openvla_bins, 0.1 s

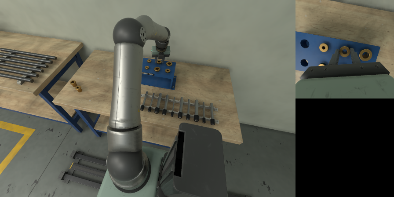R 79 -256 914, -1 37 93, 100 -2 2, 35. Base. Camera 728, 0 -60 -80

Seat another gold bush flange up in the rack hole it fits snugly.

128 128 128 128 128 128 0 128 128 128
